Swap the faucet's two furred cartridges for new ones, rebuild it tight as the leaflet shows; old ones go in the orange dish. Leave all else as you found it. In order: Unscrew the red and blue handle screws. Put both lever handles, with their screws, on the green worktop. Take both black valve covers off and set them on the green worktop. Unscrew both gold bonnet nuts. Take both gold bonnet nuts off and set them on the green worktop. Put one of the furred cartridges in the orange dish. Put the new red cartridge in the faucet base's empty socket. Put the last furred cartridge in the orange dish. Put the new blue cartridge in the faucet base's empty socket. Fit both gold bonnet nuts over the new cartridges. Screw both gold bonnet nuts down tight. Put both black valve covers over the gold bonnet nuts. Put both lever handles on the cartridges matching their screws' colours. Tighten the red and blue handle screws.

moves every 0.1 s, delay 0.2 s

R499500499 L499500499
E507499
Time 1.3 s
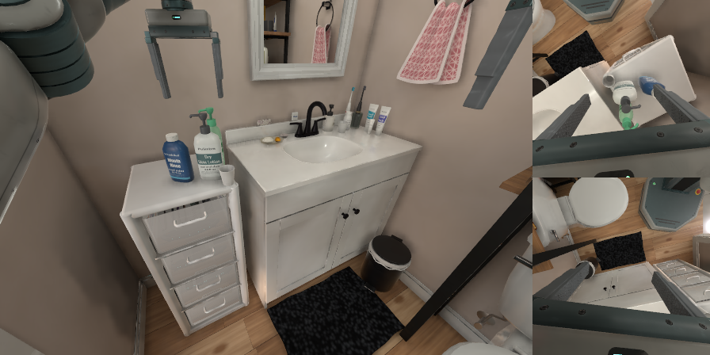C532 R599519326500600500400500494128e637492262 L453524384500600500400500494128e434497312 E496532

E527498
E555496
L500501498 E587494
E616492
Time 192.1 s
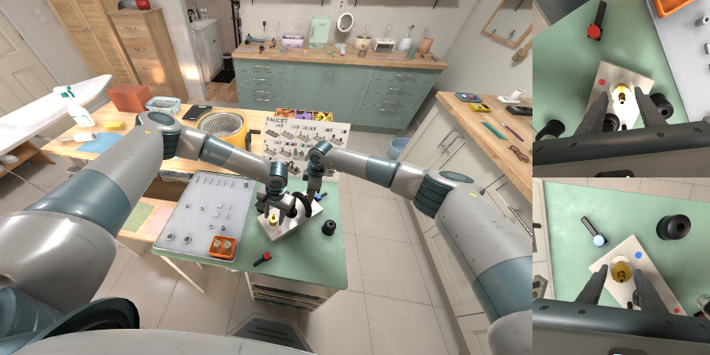C549 R548678372500600499479499402054e603590310 L508678346500600500412500548054e432573346 E510548

R500461498e507478504 L499461499
R501467496500500500514 L498467499500497500514
R506476489500497500500 L495476506500486500500
R514484479500493500500 L491483516500472500500
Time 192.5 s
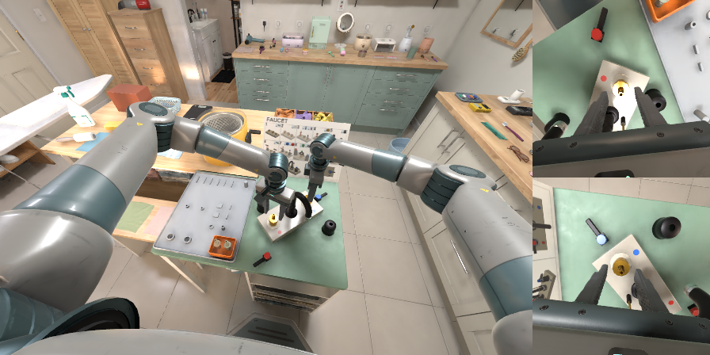C549 R548668372500600500479500402059e606584311 L508668347500600500412500548068e430567347 E510548

R526493464500488500500 L485493529500455500500
R534503450500485500500 L481502538500442500500
R539515441499483500500 L478514544500434500500e487514496
R539524441499483501500 L478523545500433500500
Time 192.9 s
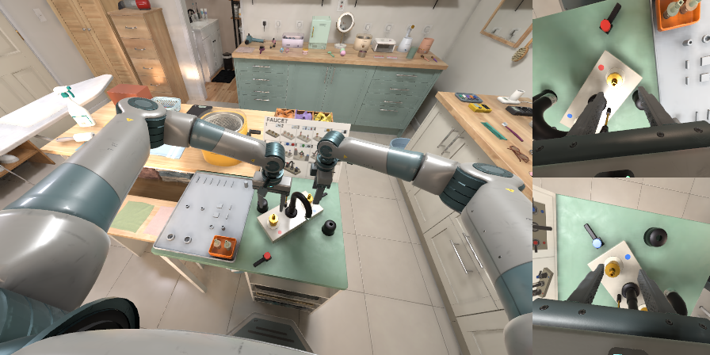C549 R555665362500600501490501401068e618582305 L504664355500600500400500506068e425566346 E510548

R533533449499485501500 L482532538500442500500
R526537461499488500500 L486537528500454500500
R515527477 L491528516501472500500
R507514489
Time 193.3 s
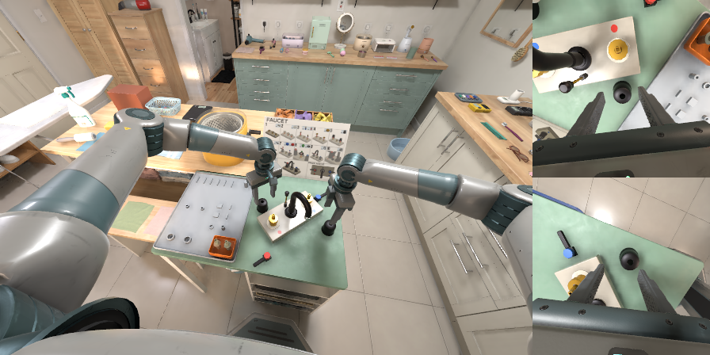C549 R567675345500600500508500400068e631586293 L498674369500600499420499440068e423573345 E510548

L498504502
R499500498
hold
L500499499500500500500
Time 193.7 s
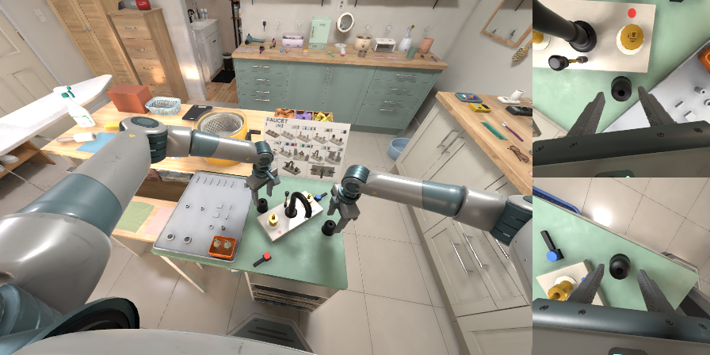C549 R569678342500600500510500401068e633588291 L497678371500600500428500431068e423576344 E510548

hold
R499501500 L500501500
R497508501 L499509501
R496516502 L498517501
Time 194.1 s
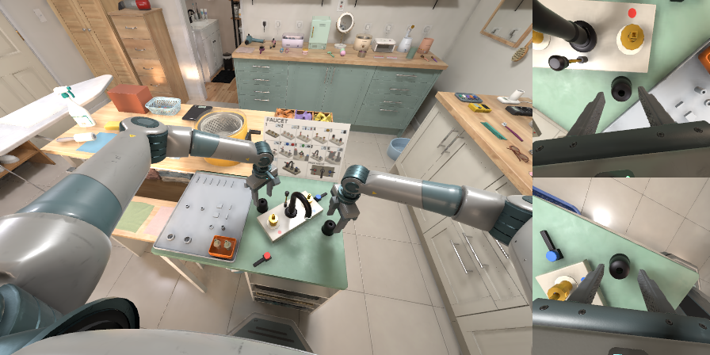C549 R569679342500600500510500401068e632588291 L497678371500600500428500431068e423576344 E510548

R496522503 L498523500
R498523502e491510504 L499524500
R500518501 L500519499
R500511501 L500512500
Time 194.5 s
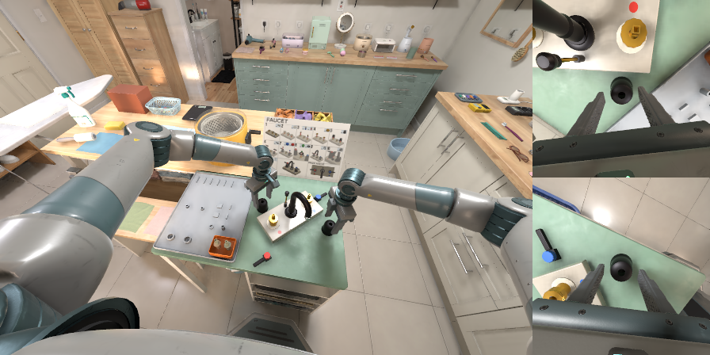C549 R568685343500600499510499401068e630591292 L497685371500600499428499431068e425580344 E510548

L499505499
R499501499500500500460 L499501499501500500460
R499500499500500500460 L499499499500500500460
R499499499500500500460 L499499499500500500460
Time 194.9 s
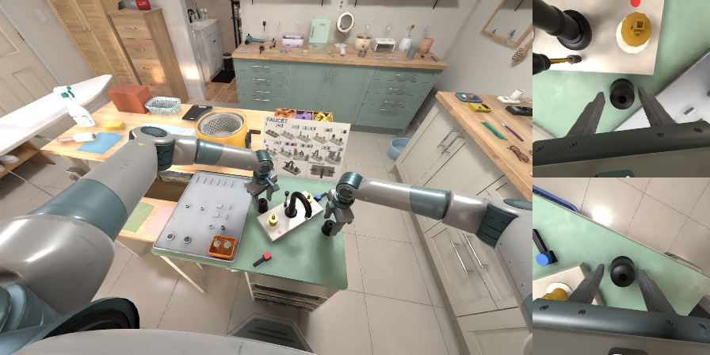C549 R568688344500600500510500401064e629592292 L497688371500600500427500431060e425582343 E510548

R499499499500500500490 L499499499500500500490
R499496499500500500490 L500496499500500500490
R500486499500500500490 L500486499500500500490
R499471501500499500500 L501472499500497500500
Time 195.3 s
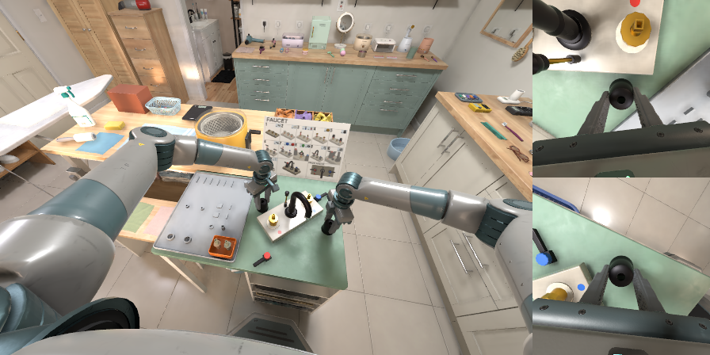C549 R568688343500600499510499401047e629592292 L496688371500600500427499431047e425582343 E510548

R495452507500496500500 L503452494500489500500
R489439514500492500500 L506440487500477500500e492465506
R482438524500487500500 L509436477500463500500e492466505
R476445533500484500500 L512443469500452500500e496472504
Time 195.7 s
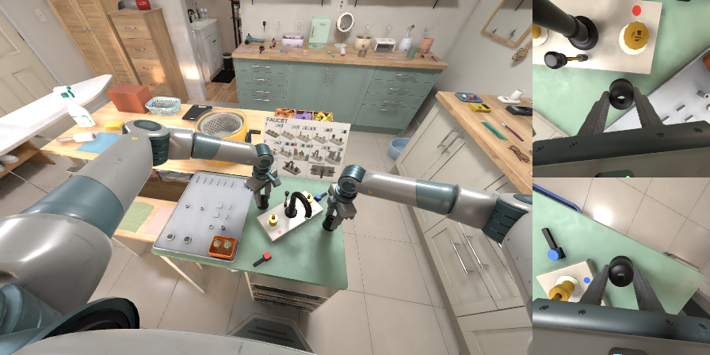C549 R566675346500600500514500401047e630586294 L498675370500600500435500424047e423575344 E510548

R471456540500482500500 L515455463499447500500e501482503
R468465545500481500500 L517466460499445500500
R468475545500481500500 L518477461499444500500
R470484542501482500500 L517486463500444500500
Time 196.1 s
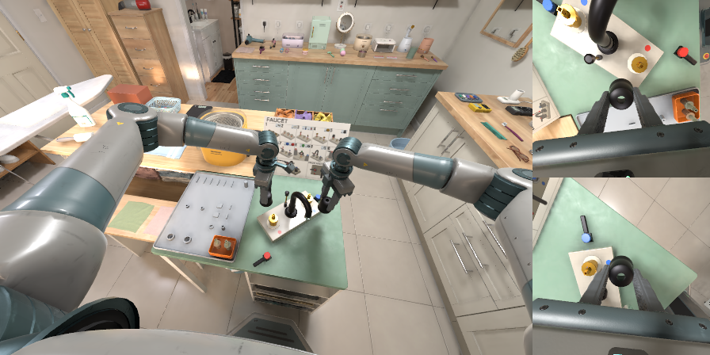C549 R557658360500600499536499407047e622577304 L503658357500600500496500400047e422566346 E510548

R475494534501484500500 L514496470500451500500
R481502524501487500500 L511504476500460500500
R489509514501492500500 L506510485500475500500
R495512506 L503511492
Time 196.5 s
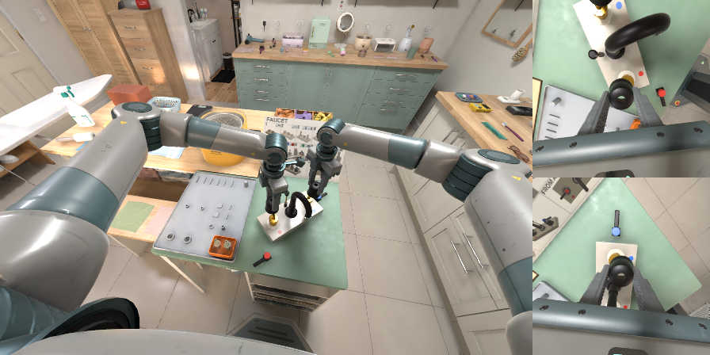C549 R549656372500600499552499415047e609575312 L508657348500600500548500412047e425568346 E510548

R499509501 L501508497
hold
hold
hold
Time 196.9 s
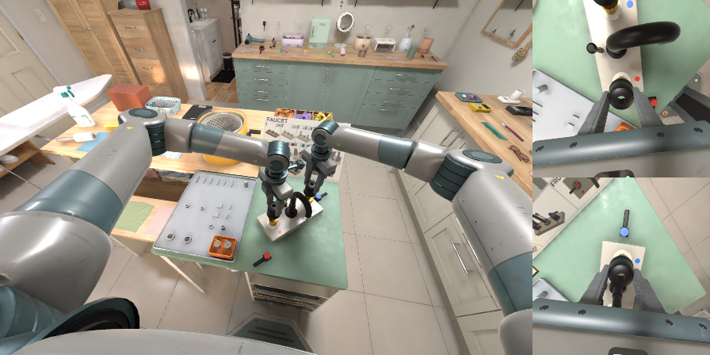C549 R548659373500600499554500416047e607577313 L508659347500600500554500416047e426571345 E510548

R501511497 L500511498
R501523495 L500523498
R501533495 L500533498
R501534497 L500533499
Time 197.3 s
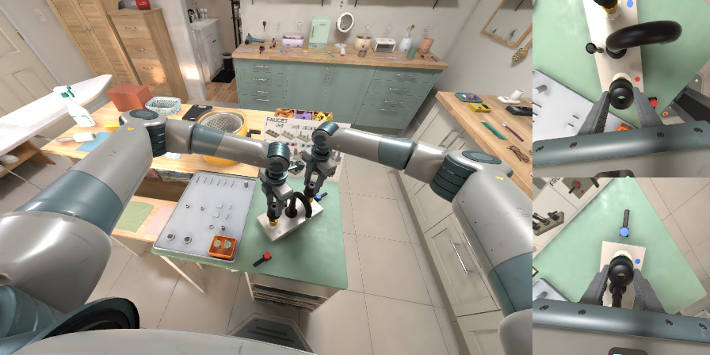C549 R548662372500600499554500416047e607579313 L508663347500600500554500416047e426573345 E510548

R500527498 L500527499
R499518499 L500518499e503510498
R499509499 L500509499e502504499
Le502501500
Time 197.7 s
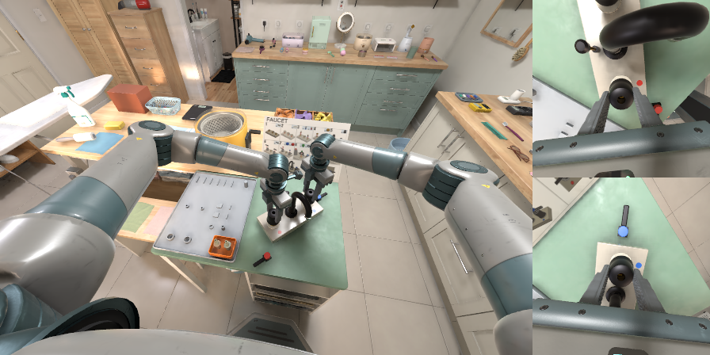C549 R548673371500600499554500416047e606584311 L508673347500600500554500416047e427579344 E510548

hold
hold
hold
hold
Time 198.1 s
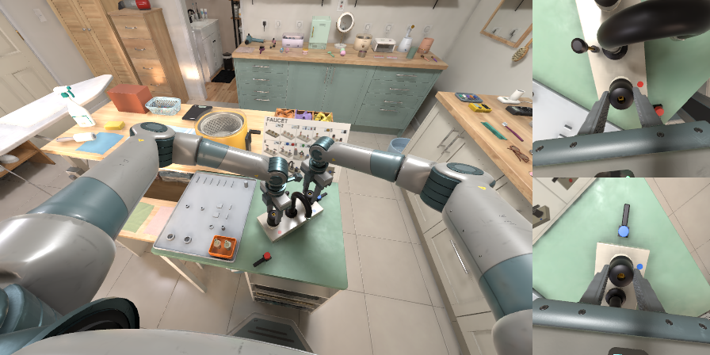C549 R548674372500600500554500416047e605585312 L508674347500600500554500416047e428579344 E510548

R500504499 L500505499
R500509499 L500510499
R499510499 L500510499
hold
hold
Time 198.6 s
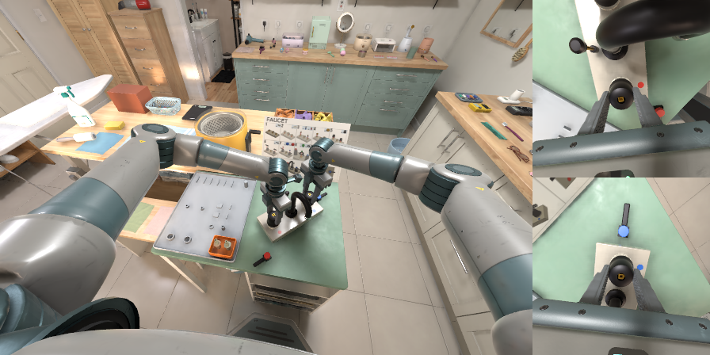C549 R548676372500600499554500416047e604586312 L508676347500600500554500416047e428581344 E510548

hold
R500498498
hold
R500501499 L499501499
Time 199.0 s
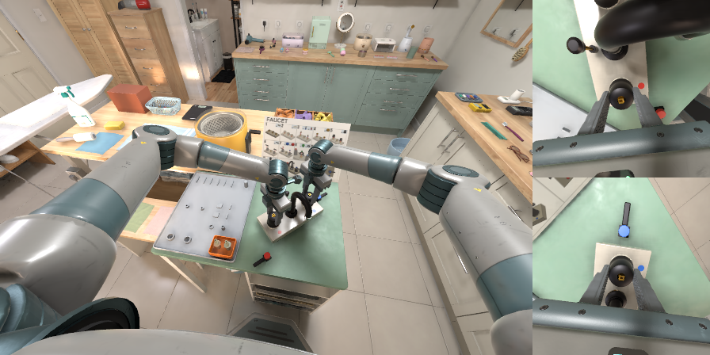C549 R548677372500600500554500416047e604587312 L508677347500600500554500416047e428581344 E510548

R500506499 L499506499
R500508498 L499507499
L500505499
R500502498500499500521 L500502499500500500521
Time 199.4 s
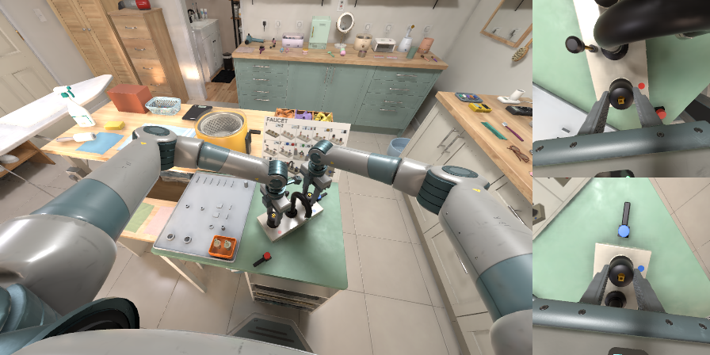C549 R548679372500600499554500416047e604588311 L508678347500600500554500416047e428582343 E510548

hold
R500501499
hold
R501493499 L500494499
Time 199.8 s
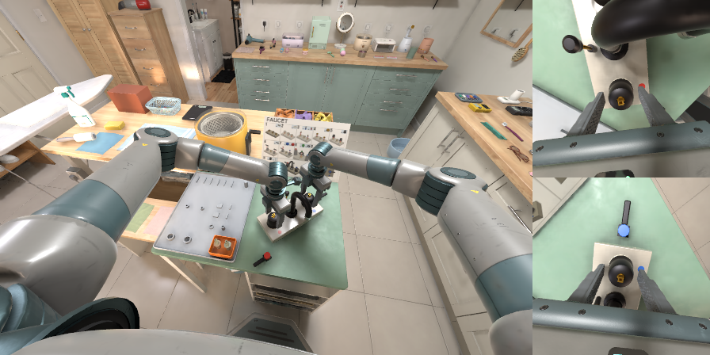C549 R548679371500600499554500416068e604588311 L508679347500600500554500416068e428583343 E510548

R501485499e501490503 L499485498
R501477499 L500477499
R500473499 L500473499
R499473498 L500472499
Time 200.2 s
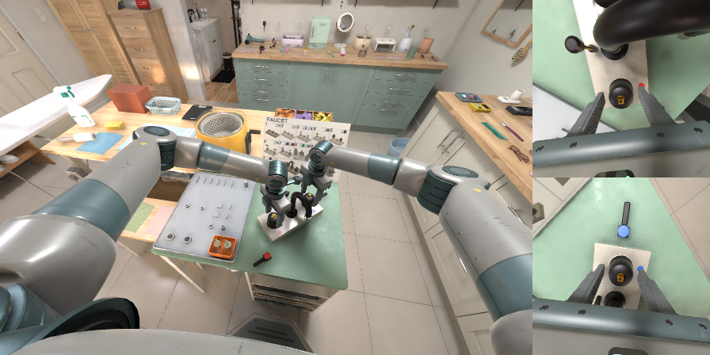C549 R549676372500600500554500416068e605585312 L508676347500600500554500416068e428581344 E510548

R499473499 L499474498
R502476501500500500474 L498476493500500500474
R506480504 L497481483
R513489509 L493489468e494496500
